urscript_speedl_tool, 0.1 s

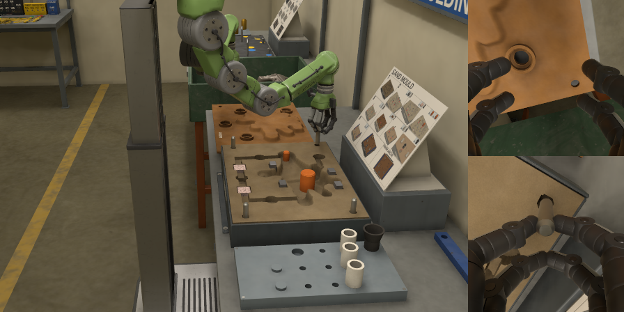R 327 737 1754, 0 100 0, 82 1 57, 9, tips 18 -12 145, 18 12 145, -18 5 142, -18 -4 142. L -24 696 2222, 0 100 0, -97 0 25, 63, tips 18 39 147, 18 -39 147, -18 -39 147, -18 39 147. Base. Camera 891, 0 43 90, 100 0 0

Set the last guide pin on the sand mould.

speedl(in_tool([-0.001, 0.005, 0.019, 0.00, 0.00, 0.00]), a=5) # right
rq_move(255) # right
set_thumb([0.000, 0.000, 0.000]) # right
set_index([0.000, 0.000, 0.000]) # right
set_middle([0.000, 0.000, 0.000]) # right
set_ring([0.000, 0.000, 0.000]) # right
speedl(in_tool([0.000, 0.000, 0.000, 0.00, 0.00, 0.00]), a=5) # left
rq_move(128) # left
set_thumb([0.000, 0.000, 0.000]) # left
set_index([0.000, 0.000, 0.000]) # left
set_middle([0.000, 0.000, 0.000]) # left
set_ring([0.000, 0.000, 0.000]) # left
set_base([0.000, 0.000, 0.00])
